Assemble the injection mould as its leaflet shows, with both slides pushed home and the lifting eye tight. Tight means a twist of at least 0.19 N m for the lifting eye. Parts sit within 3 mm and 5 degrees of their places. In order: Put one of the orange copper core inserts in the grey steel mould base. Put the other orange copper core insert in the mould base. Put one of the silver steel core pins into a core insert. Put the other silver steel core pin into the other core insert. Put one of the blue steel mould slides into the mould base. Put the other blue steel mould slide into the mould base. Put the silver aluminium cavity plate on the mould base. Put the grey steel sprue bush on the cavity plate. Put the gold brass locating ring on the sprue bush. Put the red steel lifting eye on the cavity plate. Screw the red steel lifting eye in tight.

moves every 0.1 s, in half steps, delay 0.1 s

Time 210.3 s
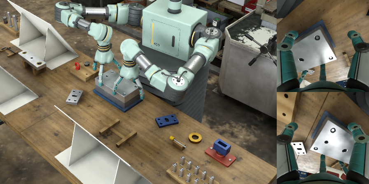C538 R463781645500600500573500431142t500421646i568540647m432539647e413720693 L495782616500600500573500432141t500578647i568461647m432461647e544742570

R496466505 L508464494
R496468508 L510466493
R496472511 L511470494
R497476510 L511476494
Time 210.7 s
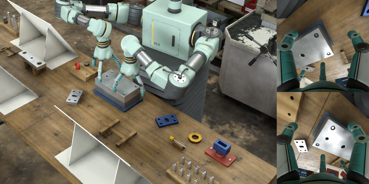C538 R462776646500600500573500432142t500421646i568540647m432539647e413716695 L496777614500600500573500432141t500578647i568461647m432461647e545738569

R496482508 L509482496
R498488504 L506486495
R500492503 L506492498
hold
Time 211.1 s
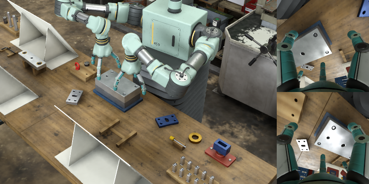C538 R461774647500600500573500432142t500421646i568540647m432539647e413715697 L497775614500600500573500432141t500578647i568461647m432461647e546736568

hold
hold
R501498504500498500500t500501500i499499500 L509498496
R497498510t500506502i492495503m508495503 L517496490t500497500i497502500m503502500
R490498517500496500500t500503500i497498500m503498500 L532496479t500492502i490506503m511506503
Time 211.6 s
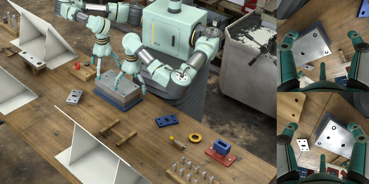C538 R461774647501600500573500432138t500422647i566538647m433538647e412715698 L498775613501600500573500432139t500578647i567461647m433461647e547736568

R487496522500494500500t500505501i494496502m506497502 L543494470t500497500i498501500m502501500
R480494530500492500500t500515503i481489503m519489503 L554494462t500497499i498501499m502501499
R478494534501490502500t500504500i497498499m503499499 L559492455t500499500i498501500m502501500
R476494538500490503500t500506498i497498497m503498497 L563492450t500486503i481511503m519511503
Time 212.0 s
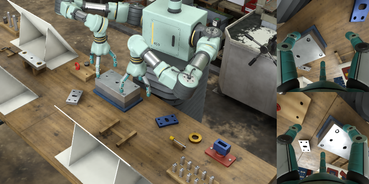C538 R458774652501600500576500435109t500434649i553530650m447531650e412716705 L505774607500600500573500432128t500572647i562464647m438464647e555736563

R476496541500490503500t500501499i499499499m501500499 L566492448498502501500t500497500i498501499m503502499
R476496541500490500500t500517501i479488500m520488500 L567494447t500499499i501499498m499500498
R476496541500490500500t500502499i497499499m502499499 L569494445t500503498i504498497m497498497
R476494541500490500500t500506498i500501498m503498498 L569496445t500499499i499501499m501501499
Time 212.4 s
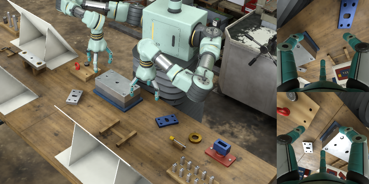C538 R453774658500600500580500440090t500443648i544525648m456526649e411717715 L516773598500600500572500431117t500568647i558467647m443467647e570735559

R477496540501490502500t500505498i500500498m500500498 L569496445t500495500i497502500m504502500
R477496540501490502500t500508499i497498499m502499499 L569496448t500493500i496502500m503502500
R477496540501490502500t500509500i496497500m504498500 L567494449i496502500m504503500
R477496540500488500500t500503500i496497500m504497500 L567496452i496502500m504502500
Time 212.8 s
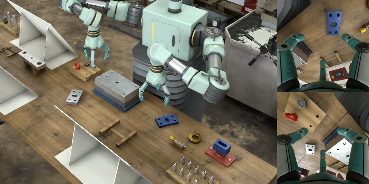C538 R449773665500600500583500445087t500449646i545526646m455526647e412718724 L527773589500600500573500431106t500561647i553469647m447470647e586734557

R477498540500488500500t500507500i492496500m508495500 L565498451t500498500i496502500m504502500
R478502541500488500500t500504500i496498500m504497500 L565500451i496502500m504502500
R478504541501490502500t500508500i493496500m507496500 L567500449t500494500i496502500m504502500
R477506540501490502500t500505500i496497500 L570502450t500497500i496502500m504502500
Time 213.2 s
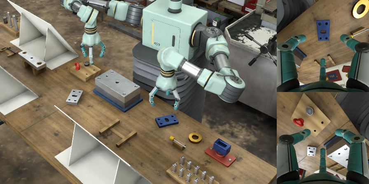C538 R445774672500600500587500450073t500456646i539522647m461522647e414721734 L537773580500600500572500431098t500558647i549471647m452472647e601733557

R477508540501488502500t500508500i493496500m507496500 L570506450t500493500i496503500m504503500
R477510540500488500500t500503499i496498499m504498499 L567510449500500500500t500498500i496503500m504502500
R477512540500488500500t500512497i485492496m515492496 L564516449t500494500i496503500m504503500
R477514540500490500500t500506500i495497500m506497500 L561520449t500493500i496502500m504502500
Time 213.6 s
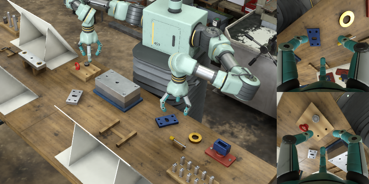C538 R441776678500600500590500456055t500464645i531518645m470517646e417725744 L548775572500600500572500431087t500553647i545475647m457475647e615733560

R478518537500490500500t500502500i498499500m502499500 L561524451t500497500i496502500m504502500
R478522534500490500500t500511497i486492495m514492495 L563528450t500499500i498501500m502501500
R480528530501492502500t500501501i499499501m501499501 L562532453t500490499i487508498m513508498
R484532525501494502500t500501502i499500502m500500502 L559540455t500497500i498501500m501500500
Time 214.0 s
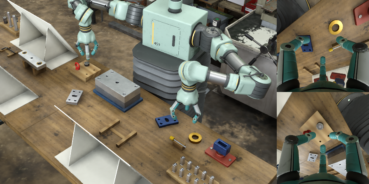C538 R437779684500600500592500462032t500474644i520512643m480511643e420729752 L558779563500600500572500431074t500547647i539478646m462478646e627734564

R488534517501496502500t500501501i498499501m502499501 L552548463t500491499i490506499m509505499
R491532512t500516494i480489491m520488490 L543554470t500503500i505497501m494497501
R494530509t500504499i495497499m505497499 L533550478
R496524508t500495502i507504503m492504503 L524542485
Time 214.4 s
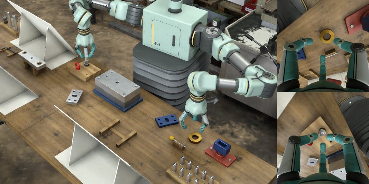C538 R435785686500600501593500463014t500481643i511507641m489506641e422731755 L566788557500600500572500431071t500544646i537479647m463479647e635737568

R498518507t500491504 L517530492
R498510504 L509518498m499499500
Rm497502501
hold
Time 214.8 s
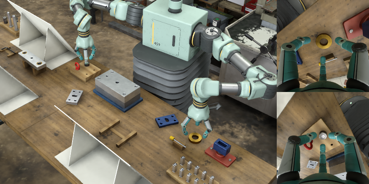C538 R434788687500600501593501463039t500472647i523514647m476513647e422732756 L568792556500600500572500431076t500546646i540477647m460477647e637739569

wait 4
R500496503 L500498503
hold
hold
hold
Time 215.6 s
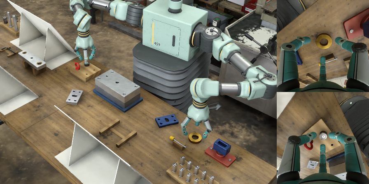C538 R434788687500600501593501463039t500472647i524514647m476514647e422732756 L567792556500600500572500431076t500546646i540477647m460477647e636739569

hold
R503500500
R503504500500498500500
R503508500
R503510500
R503510500
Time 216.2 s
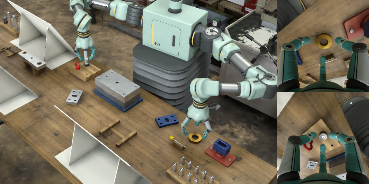C538 R434789687500600501593501464039t500472647i524514647m476514647e422732756 L567792556500600500572500431076t500546646i540477647m460477647e636739569

R503512500497500500500
R503516500
R503518500
R503516500
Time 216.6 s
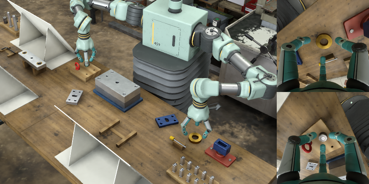C538 R435792687500600500593500464039t500472647i524514647m476514647e422733756 L567792556500600500572500431076t500546646i540477647m460477647e636739569

R503510500
R501508502
hold
R502502503
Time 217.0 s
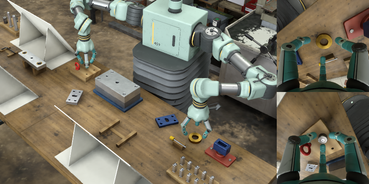C538 R435794687500600500593500464039t500472647i524514647m476514647e422733756 L567792556500600500572500431076t500546646i540477647m460477647e636739569

hold
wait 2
Rt500504500i497498500m504498500
Rt500512500i490494500m511494500
Rt500512500i498498500m511494500
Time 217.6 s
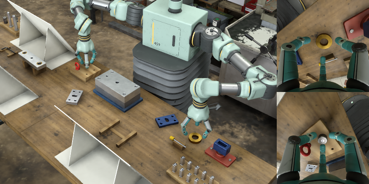C538 R435794687500600500593500464036t500474647i523514647m477513647e422733756 L567792556500600500572500431076t500546646i540477647m460477647e636739569

Rt500512500i501500500m511494500
Rt500502498i494496497m503498497
Rt500505496i490494496m506495495
Rt500506495i489494495m508493493
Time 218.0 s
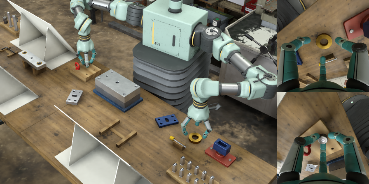C538 R435794687500600499593500464025t500480648i520511646m484511648e422733756 L567792556500600500572500431076t500546646i540477647m460477647e636739569

Rt500504497i495498498m504495496
Ri497498499m504496498
Rm504496498
hold
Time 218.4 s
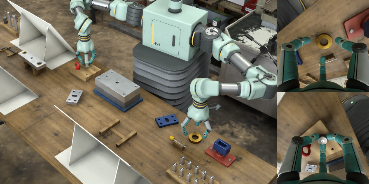C538 R435794687500600500593500464024t500480646i517510645m483510646e422733756 L567792556500600500572500431076t500546646i540477647m460477647e636739569

hold
R500496500
R501494502
R501490502
R501486502
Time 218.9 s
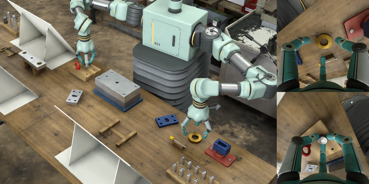C538 R435794687500600500593500464024t500480646i518510646m483510646e422733756 L567792556500600500572500431076t500546646i540477647m460477647e636739569

R501482502m504495498
R501478502
R501478502
R501476502t500505498i496497498m505495497
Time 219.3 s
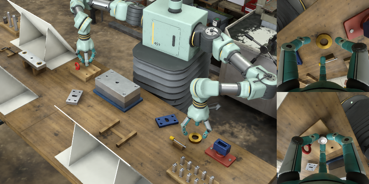C538 R435791687500600499593500464024t500480646i517510646m483509646e422733756 L567792556500600500572500431076t500546646i540477647m460477647e636739569

R501476502t500506498i495496498m506494497
R502476499t500507498i494496497
R502476499m507494496
R503476500i495496497
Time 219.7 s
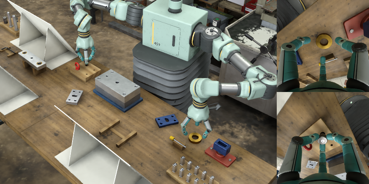C538 R435788687500600499593500464024t500480646i517510645m483509646e422732756 L567792556500600500572500431076t500546646i540477647m460477647e636739569

R501476502
R501478502t500507497
R501480502
R502482503
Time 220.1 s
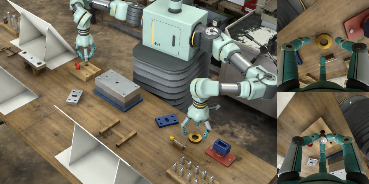C538 R435785687500600500593500464023t500480646i517510645m483509646e422732756 L567792556500600500572500431076t500546646i540477647m460477647e636739569

R502484503
R502488503
R501492502
hold
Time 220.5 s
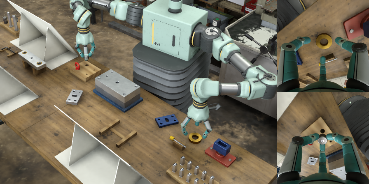C538 R435782687500600500593500464023t500480646i517510645m483509646e422731756 L567792556500600500572500431076t500546646i540477647m460477647e636739569

hold
hold
R504492499
R510486493t499508497i496495498
R516478485500498500500
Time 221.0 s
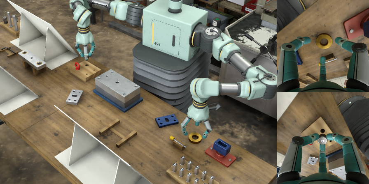C538 R435782686500600500593500464023t500480646i517510645m483509646e422731755 L567792556500600500572500431076t500546646i540477647m460477647e636739569

R523472478
R528466471500496500500
R534462465e477462440
R537462460501496502500
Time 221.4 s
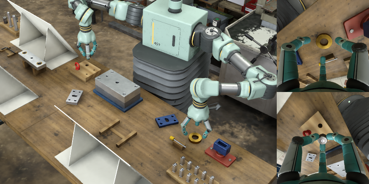C538 R439777682500600500594500465023t500480646i517509645m483509646e419727748 L567792556500600500572500431076t500546646i540477647m460477647e636739569

R538464457501496502500
R541470454500496500500
R540474453500496500500
R540480450499494498500e485464421
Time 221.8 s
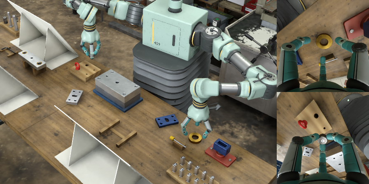C538 R445772674499600500595501468023t500480646i517509645m483509646e415721736 L567793556500600500572500431076t500546646i540477647m460477647e636739569

R540484450
R540486450499494498500
R541486452
R541486452500496500500
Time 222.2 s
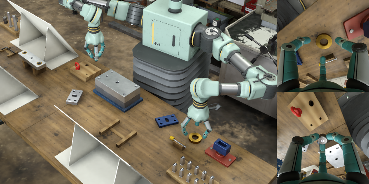C538 R452770665500600500596500471023t500480646i518509645m483509646e413715723 L567792556500600500572500431076t500546646i540477647m460477647e636739569

R543488450500496500500
R541488449500494500500
R540490450
R539492448499494498500
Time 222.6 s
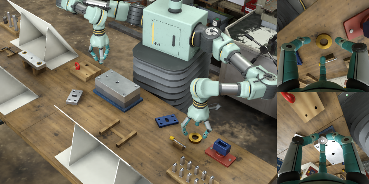C538 R458768656499600501596501473023t500480646i518509645m483509646e412712708 L568792556500600500572500431076t500546646i540477647m460477647e637739569

R540496450499494498500
R541496449499494498500e514484419
R541496449500494500500
R541496449t499508496m506494497
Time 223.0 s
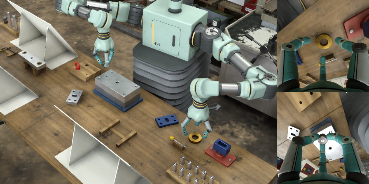C538 R465768647500600501597500476023t500480646i518509645m483509646e414709695 L568792556500600500572500431076t500546646i540477647m460477647e637739569

R541496449500494500500
R543498450498494501500
R541502452497492500500
R541508452497492500500
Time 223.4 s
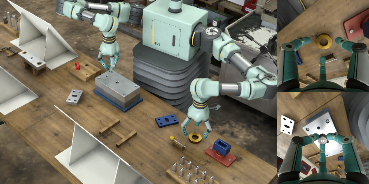C538 R472768638499600501598501480023t500480646i518509645m483509646e418708682 L568793556500600500572500431076t500546646i540477647m460477647e637739569

R540512453499494498500
R533518460500496500500
R524524472
R514526485
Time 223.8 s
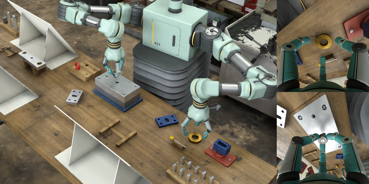C538 R478771631499600501598501483023t500480646i518509645m483508646e421709672 L568793556500600500572500431076t500546646i540477647m460477647e637739569

R506522495
R503514500
hold
hold
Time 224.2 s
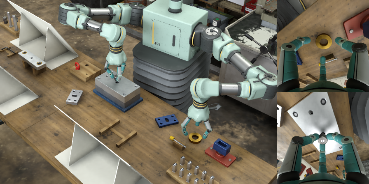C538 R479774630499600500598501483023t500480646i518509645m483508646e422712670 L568793556500600500572500431076t500546646i540477647m460477647e637739569

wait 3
R498498504
R496498505
hold
Rt499507497i495495497
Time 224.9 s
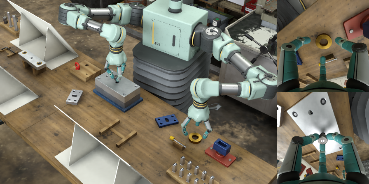C538 R478774630499600500598501483023t500480646i518509645m483508646e422712670 L568793556500600500572500431076t500546646i540477647m460477647e637739569

hold
hold
hold
R500500503
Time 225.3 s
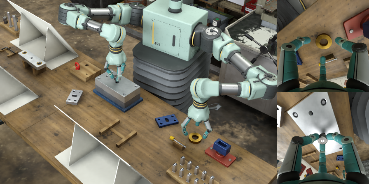C538 R478774630499600500598501483023t500480646i517509645m483508646e422712670 L568793556500600500572500431076t500546646i540477647m460477647e637739569

R500502503
R500504503
R500504503
R500506503
R501506502
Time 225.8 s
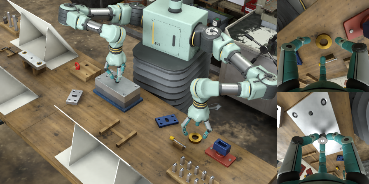C538 R478775630500600500598501483023t500480646i517509645m483508646e421712670 L568793556500600500572500431076t500546646i540477647m460477647e637739569

R501508502
R500508503
R498508504
R498510504
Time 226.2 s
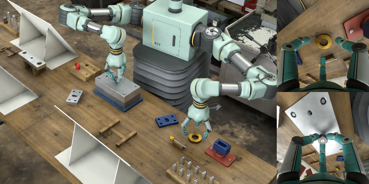C538 R479777630499600500598501483023t500480646i517509645m483508646e421714670 L568793556500600500572500431076t500546646i540477647m460477647e637739569

R498508504
R498508504
R498506504
R498506504
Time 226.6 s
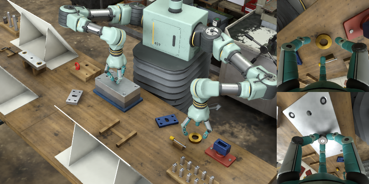C538 R479779630500600500598500483023t500480646i518509645m483508646e421715670 L568793556500600500572500431076t500546646i540477647m460477647e637739569

R498504504
R498504504
hold
hold
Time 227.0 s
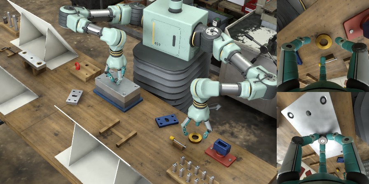C538 R479780630500600500599500483023t500480646i517509645m483508646e421715670 L568793556500600500572500431076t500546646i540477647m460477647e637739569

R498500504
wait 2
Rt500504499i497497499m503497499
Rt500500501i499500500m501500500
Rt500498500i501501500m499501500
Rt500497500i503501500m498501500
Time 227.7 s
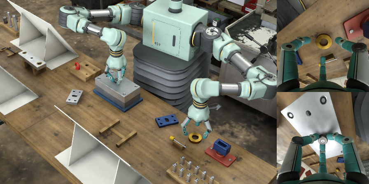C538 R479779630500600500598500483025t500480646i518510646m482509646e421715670 L568793556500600500572500431076t500546646i540477647m460477647e637739569

Rt500496500i504501500m496501500
Rt500492500i506503500m492504500
Rt500491501i505503501m491505501
Rt500491501i504503501m491506501
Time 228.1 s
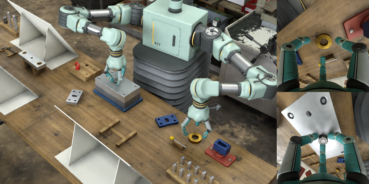C538 R478780630499600500598501483035t500474646i522512645m478512646e421715670 L568793556500600500572500431076t500546646i540477647m460477647e637739569

Rt500493501m493505501
Ri503502501
Ri503502501m496503501
Rt500502500i499500500m502499500
